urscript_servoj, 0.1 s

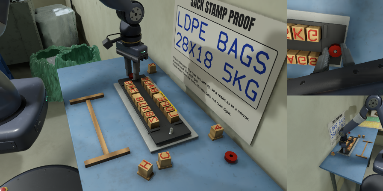R joints -19 41 93 0 46 165, 474 144 49, 0 0 -100, -57 82 0, 27. Torso joints 480. Camera 387 -552 460, 15 80 -59, 98 -18 -1
servoj([-0.3357, 0.7207, 1.6207, -0.0033, 0.8021, 2.8762])
rq_move(191)
set_torso([0.480])

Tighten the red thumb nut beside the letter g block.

servoj([-0.3369, 0.7209, 1.6189, -0.0046, 0.8064, 2.8878])
rq_move(219)
